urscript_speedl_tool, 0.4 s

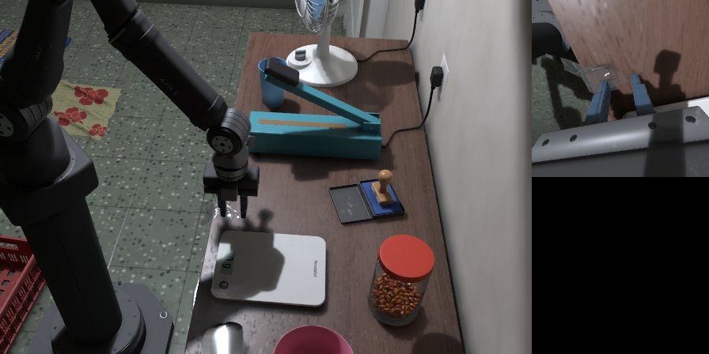R -66 921 838, 0 100 0, 100 0 -10, 33. Camera 1759, 0 70 72, 100 0 0

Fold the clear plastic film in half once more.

speedl(in_tool([0.000, 0.000, 0.013, 0.01, 0.00, -0.01]), a=5)
rq_move(178)
